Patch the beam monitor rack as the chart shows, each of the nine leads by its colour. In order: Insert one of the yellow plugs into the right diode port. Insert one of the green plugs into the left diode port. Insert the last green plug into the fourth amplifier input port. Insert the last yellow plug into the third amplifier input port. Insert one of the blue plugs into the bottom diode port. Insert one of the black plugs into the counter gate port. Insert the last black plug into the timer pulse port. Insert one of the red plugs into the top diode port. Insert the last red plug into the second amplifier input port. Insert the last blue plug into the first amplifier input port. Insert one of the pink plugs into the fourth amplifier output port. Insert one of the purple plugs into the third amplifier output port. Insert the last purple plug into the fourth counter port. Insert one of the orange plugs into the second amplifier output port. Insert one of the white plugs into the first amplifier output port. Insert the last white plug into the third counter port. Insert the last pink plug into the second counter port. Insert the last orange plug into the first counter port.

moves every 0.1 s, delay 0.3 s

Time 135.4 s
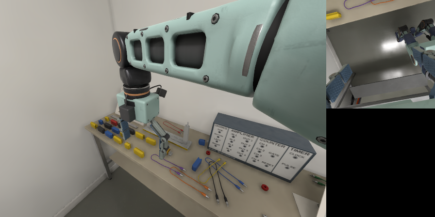C528 R484572320501600500585499447138e537507250 E532528

hold
E500494
E500478
E500453
E500425
E500398
E469406
E417439
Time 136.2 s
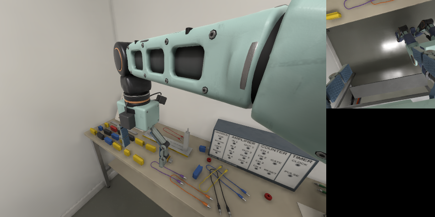C523 R484573319501600500585499447138e537509249 E532524

E369472
E339491
E346513
E399566
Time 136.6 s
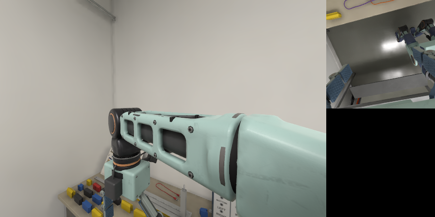C502 R473582317501600500590499457138e534518253 E525502

E448610
E482632
E495626
E499606
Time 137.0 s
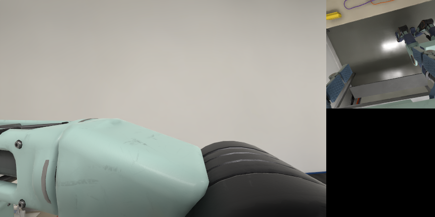C504 R426581283501600500598499519138e513517268 E489504

E500581
E500552
hold
hold
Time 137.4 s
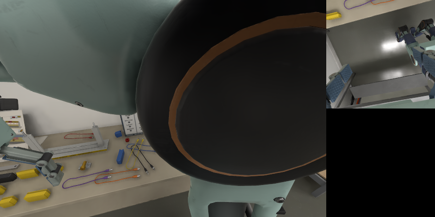C538 R423568281501600500597499525138e510504270 E486538

hold
hold
hold
hold
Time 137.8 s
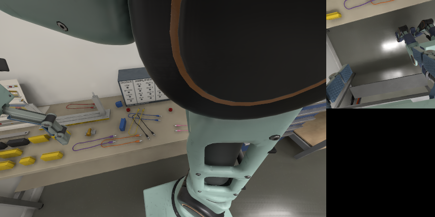C545 R423565282501600500597499525138e510501272 E486546

R499501502500500500460
R497504511499501499460
R494508523499502497460
R491514539498503496460
R491520550498504496460
R498525556500505498460
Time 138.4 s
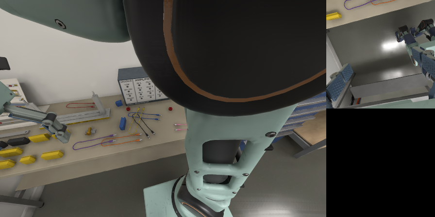C546 R422566284501600500597499524131e509501273 E486546

R506528557503505501460
R515529554506505503460
R521530554508505504467
R522529552508505503500
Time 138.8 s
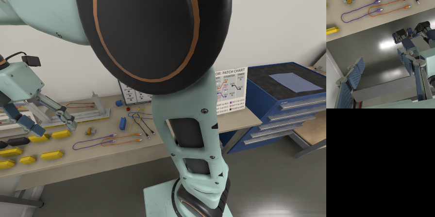C546 R419574304507600498598494519076e500505282 E486546

R523530553508505502500
R523531554508505502500
R523530554508505502500
R523529552508505502500
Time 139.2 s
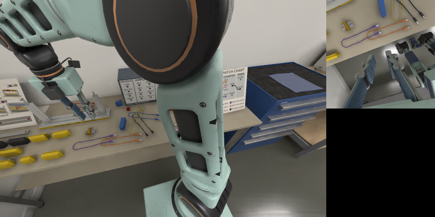C546 R426587327503600506599497511028e503504284 E486546

R523530551509505501500
R524531553509505501500
R523531552508505501500
R523532552508506500500
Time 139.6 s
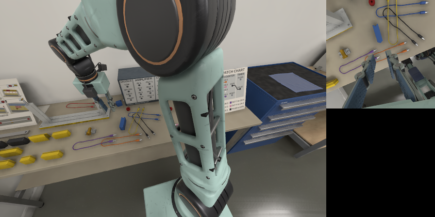C546 R438602354501598518600499502028e504506291 E486546

R522531551508506500500
R521532550508505500500
R520532546507504500500
R513529532505503500500
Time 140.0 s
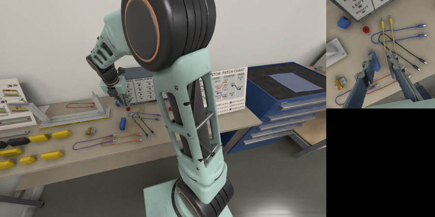C546 R446614373502596527600499495028e501509297 E486546

R506523518504502500500
R502513508
R500504501
hold
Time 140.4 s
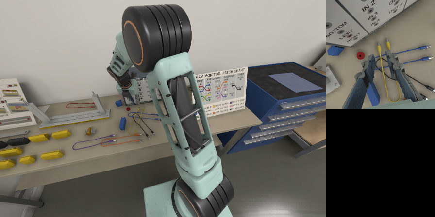C546 R455629393504593536599499489028e496516309 E486546

hold
R499500500
hold
R499504502500501500500
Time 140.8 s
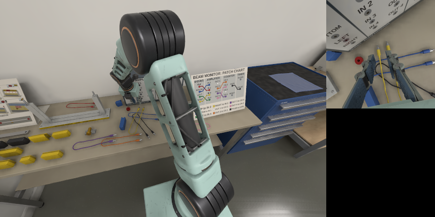C546 R455631394505593537599500488028e495517309 E486546

R498511506500503500500
R496523509500504500500
R495536510500505500500
R496541509500504500500
R498536507
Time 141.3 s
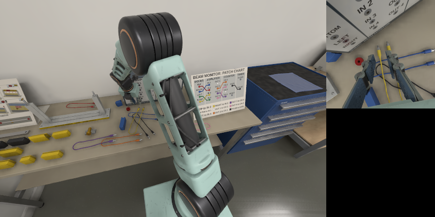C546 R454635396506593537599500486028e492520312 E486546

R500525504501501501500
R501516502
R500508501
R500503500
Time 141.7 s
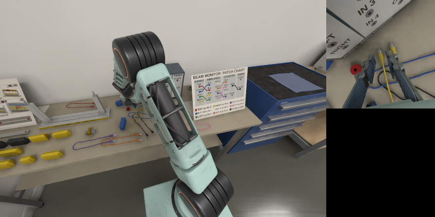C546 R453649399508593536598499481028e486527317 E486546

hold
hold
R500502500500500500472
hold
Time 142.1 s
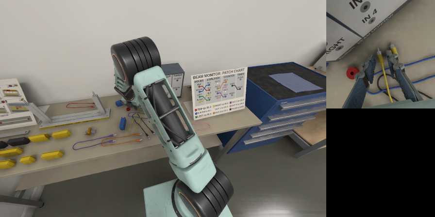C546 R453653399507593537598500480028e485529319 E486546

hold
hold
hold
hold
hold
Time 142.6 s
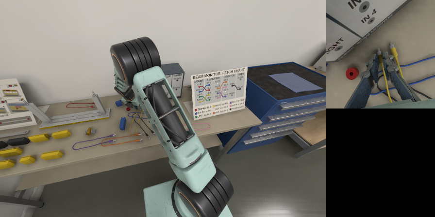C546 R453653399507593537598500480011e484529319 E486546

hold
hold
hold
R500492499
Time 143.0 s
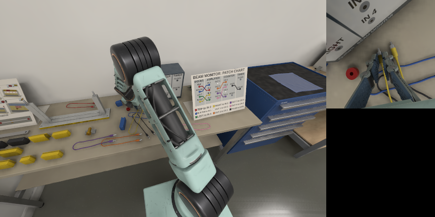C546 R453653399507593537598500480011e484529319 E486546

R501482497
R504467496
R505454494499500500500
R507443492
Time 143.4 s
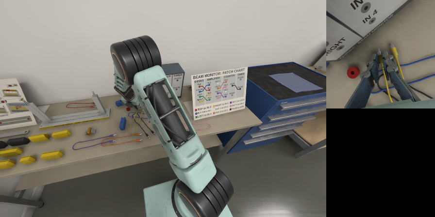C546 R453651399507593537598500481011e485529318 E486546

R508436492
R506431493
R505431495498499499500
R500432502494497500500
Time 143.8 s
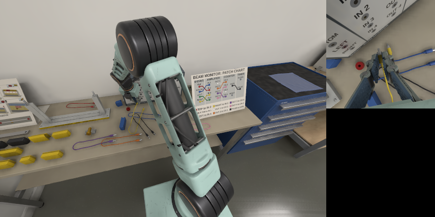C546 R455630396507593537598501481011e493519311 E486546

R495433508492495500500
R494432505495492500500
R495432498500490500500
R494430494502488500500
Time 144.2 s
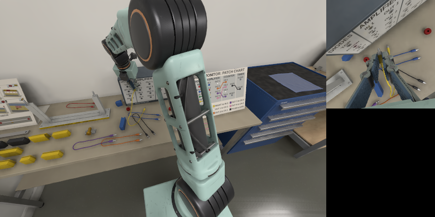C546 R456596396505595531599500485011e502511304 E486546

R494430496502487500500
R495432495503488500500
R497433491506489500500
R500436486511491501500
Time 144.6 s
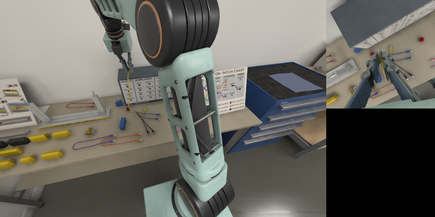C546 R453566395500595532600500502011e505509301 E486546

R503438483513494502500
R504450488509497502500
R502465496
R499484501
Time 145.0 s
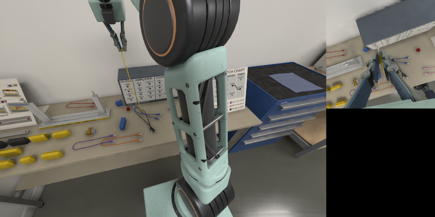C546 R453538389493589545599500515011e509505292 E486546

R499496501500500499500
hold
R500500500
hold
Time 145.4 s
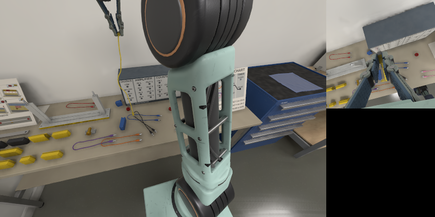C546 R454529388492588547599500516011e509505292 E486546

hold
hold
hold
hold
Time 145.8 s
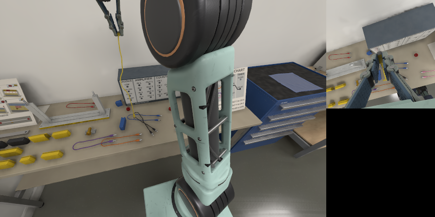C546 R454529388492588547599500516011e509505292 E486546

hold
hold
hold
hold
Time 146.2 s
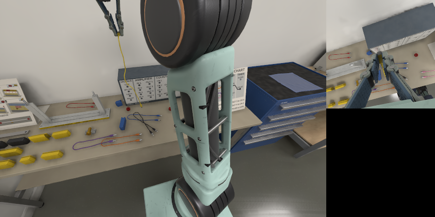C546 R454529388492588547599500516011e509505293 E486546

hold
hold
hold
hold
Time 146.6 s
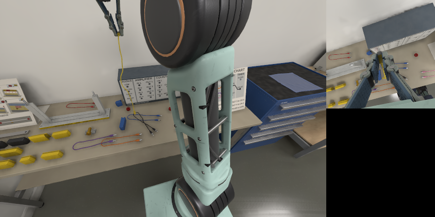C546 R454529388492588547599500516011e509505293 E486546

hold
hold
hold
hold
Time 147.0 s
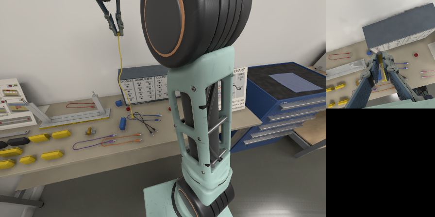C546 R454529388492588547599500516011e509505293 E486546

hold
hold
hold
hold
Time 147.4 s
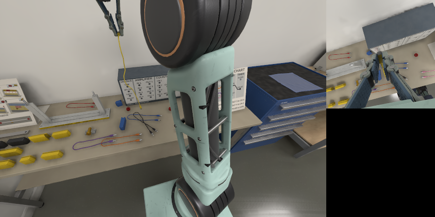C546 R454529388492588547599500516011e509505293 E486546

hold
hold
hold
hold
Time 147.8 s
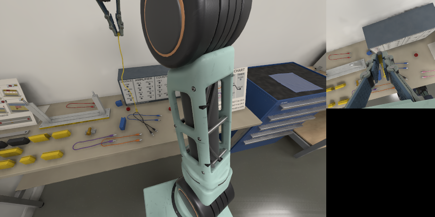C546 R454529388492588547599500516011e509505293 E486546

hold
hold
hold
hold
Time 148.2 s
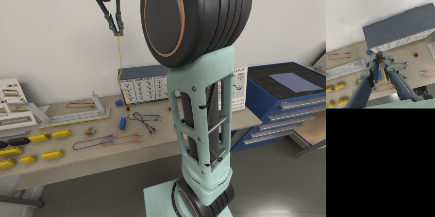C546 R454529388492588547599500516011e509505293 E486546

hold
hold
hold
hold
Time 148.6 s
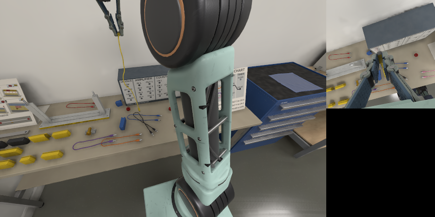C546 R454529388492588547599500516011e509505293 E486546

hold
hold
hold
hold
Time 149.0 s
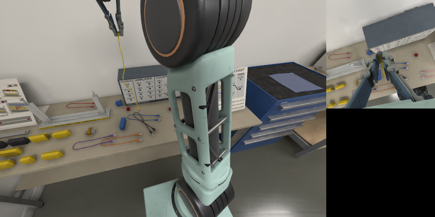C546 R454529388492588547599500516011e509505293 E486546

hold
hold
hold
hold
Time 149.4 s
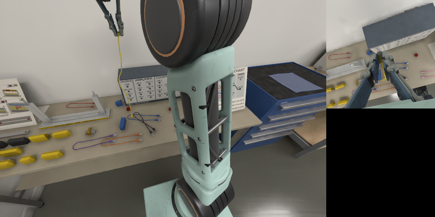C546 R454529388492588547599500516011e509505293 E486546

hold
hold
hold
hold
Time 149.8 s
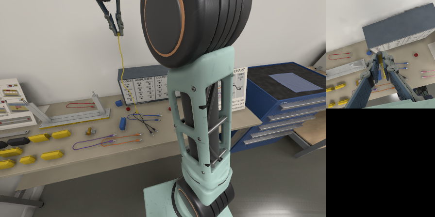C546 R454529388492588547599500516011e509505293 E486546

hold
hold
hold
hold
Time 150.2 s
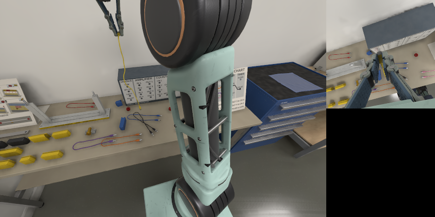C546 R454529388492588547599500516011e509505293 E486546

hold
hold
hold
hold
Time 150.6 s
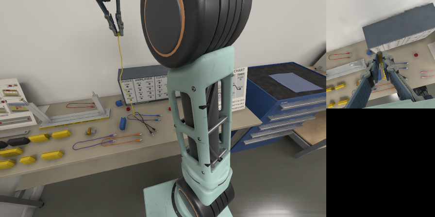C546 R454529388492588547599500516011e509505293 E486546

hold
hold
hold
hold
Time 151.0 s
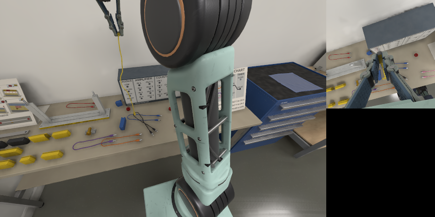C546 R454529388492588547599500516011e509505293 E486546

hold
hold
hold
hold
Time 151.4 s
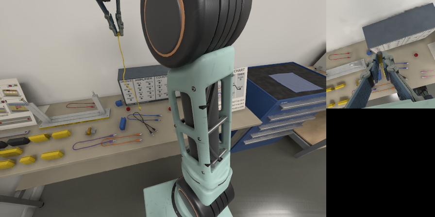C546 R454529388492588547599500516011e509505293 E486546

hold
hold
R501501499499500500500
R503502497498500500500
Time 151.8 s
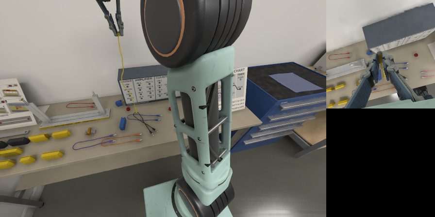C546 R454529388492588547599500516011e509505293 E486546

R506503495497500500500
R511504494495500499500
R519506496494500499500
R527507500493500499500
